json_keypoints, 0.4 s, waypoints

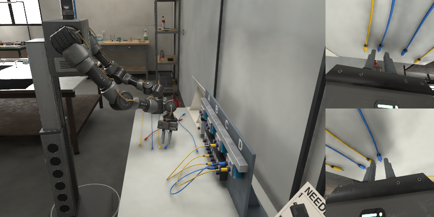R 531 -229 38, -19 -36 -91, 88 -48 0, 24. L 594 295 38, 18 48 -86, -94 34 0, 24. Base. Camera 293 -1440 731, 17 92 -37, 98 -18 0
{"right": {"points": [554.6, -186.1, 148.1, 512.0, -218.6, 38.4, 550.9, -239.6, 38.5]}, "left": {"points": [572.7, 237.5, 141.5, 573.3, 302.8, 38.4, 614.9, 287.6, 38.6]}, "base": [0.0, 0.0, 0.000]}

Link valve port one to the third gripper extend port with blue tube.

{"right": {"points": [555.5, -186.1, 126.0, 512.7, -218.4, 16.4, 551.5, -239.6, 16.4]}, "left": {"points": [573.0, 235.8, 120.1, 574.2, 301.9, 17.6, 615.6, 286.4, 17.6]}, "base": [-0.1, 0.0, 0.000]}
